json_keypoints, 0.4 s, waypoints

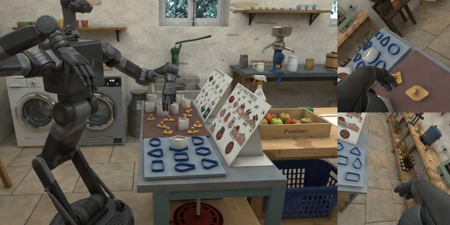R 370 -361 362, 0 0 -100, 100 0 0, 96, tips 15 -12 123, 21 106 124, 4 106 125, -13 107 122, -28 104 102. L 402 246 118, 1 0 -100, -35 94 -1, 61, tips 15 -9 124, 24 -85 126, 6 -85 126, -10 -40 66, -21 -39 59. Base. Camera 1076 -1095 587, -42 85 -32, 90 44 0
{"right": {"points": [370.4, -360.7, 482.3, 312.2, -360.6, 362.4, 428.2, -360.6, 362.2], "thumb": [15.0, -12.0, 123.1], "index": [21.1, 105.6, 124.2], "middle": [4.0, 106.3, 125.3], "ring": [-12.5, 106.7, 121.6], "little": [-28.2, 104.4, 102.2]}, "left": {"points": [400.7, 246.9, 238.3, 387.4, 284.2, 118.1, 415.8, 208.6, 118.6], "thumb": [15.0, -8.9, 124.4], "index": [24.2, -84.6, 125.7], "middle": [6.4, -84.9, 125.6], "ring": [-9.8, -40.3, 65.9], "little": [-21.1, -39.3, 59.4]}, "base": [0.0, 0.0, 0.000]}

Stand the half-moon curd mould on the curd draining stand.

{"right": {"points": [369.5, -359.8, 482.9, 311.3, -359.9, 363.0, 427.3, -359.9, 362.8]}, "left": {"points": [304.4, 380.3, 234.9, 293.8, 418.8, 114.7, 315.1, 340.5, 115.1], "thumb": [15.1, -8.7, 124.4], "index": [24.2, -84.7, 125.7], "middle": [6.3, -85.1, 125.6], "ring": [-9.8, -40.4, 66.1], "little": [-21.6, -39.5, 59.1]}, "base": [0.1, 0.0, 0.000]}
